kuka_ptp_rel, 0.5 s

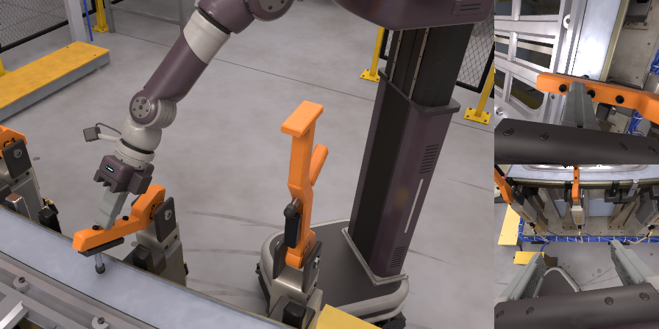R joints 10 -6 69 107 105 39 13, 364 -103 1121, 39 56 -73, 83 -56 1, 94. L joints 6 105 -13 49 123 -13 0, 677 292 892, 50 24 -83, -59 -60 -53, 0. Torso joints 923. Camera 615 962 1507, -23 -76 -61, -96 28 2

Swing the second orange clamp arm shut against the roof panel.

R: PTP_REL {A1 -0.08, A2 0.08, A3 -0.03, A4 -0.08, A5 0.01, A6 -0.03, A7 0.07}
L: PTP_REL {A1 0.09, A2 1.49, A3 -0.11, A4 -2.53, A5 3.91, A6 -0.68, A7 -4.08}
